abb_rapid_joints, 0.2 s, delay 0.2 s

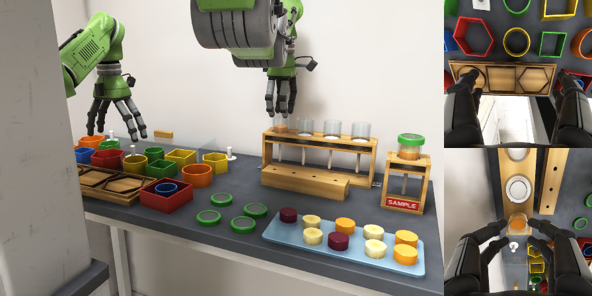R joints -9 34 29 45 128 137 -43, 639 -107 175, 0 0 -100, -100 0 0, 33, tips 18 -25 146, 18 24 146, -18 25 147, -18 -25 146. L joints 12 -36 70 81 116 153 -166, 394 263 137, 0 0 -100, 0 -100 0, 126, tips 18 74 147, 18 -74 147, -18 -74 147, -18 74 147. Torso joints 815. Base. Camera -295 -391 387, 85 43 -31, 44 -90 -2
T_ROB_R: MoveAbsJ [-9.2,34.4,28.6,44.8,127.9,137.4,-42.7], vmax, fine, tool0;
T_ROB_R: g_MoveTo 33.2;
T_ROB_R: Set_thumb [18.3,-25.0,146.4];
T_ROB_R: Set_index [18.4,24.2,146.3];
T_ROB_R: Set_middle [-18.4,24.6,146.7];
T_ROB_R: Set_ring [-18.4,-24.6,146.2];
T_ROB_L: MoveAbsJ [11.8,-35.6,69.6,80.7,115.9,152.7,-165.9], vmax, fine, tool0;
T_ROB_L: g_MoveTo 126.1;
T_ROB_L: Set_thumb [18.4,74.0,146.6];
T_ROB_L: Set_index [18.4,-74.1,146.5];
T_ROB_L: Set_middle [-18.4,-74.1,146.5];
T_ROB_L: Set_ring [-18.4,74.1,146.5];
Set_torso [815.4];
Set_base [0.0,0.0,0.0];

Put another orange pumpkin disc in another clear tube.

T_ROB_R: MoveAbsJ [-8.9,31.8,32.9,45.2,124.9,141.4,-46.0], vmax, fine, tool0;
T_ROB_R: g_MoveTo 34.3;
T_ROB_R: Set_thumb [18.2,-25.8,146.4];
T_ROB_R: Set_index [18.4,25.3,146.8];
T_ROB_R: Set_middle [-18.4,24.8,146.7];
T_ROB_R: Set_ring [-18.4,-25.0,146.1];
T_ROB_L: MoveAbsJ [11.8,-35.7,69.6,80.7,115.9,152.7,-165.9], vmax, fine, tool0;
Set_base [0.1,0.0,0.0];
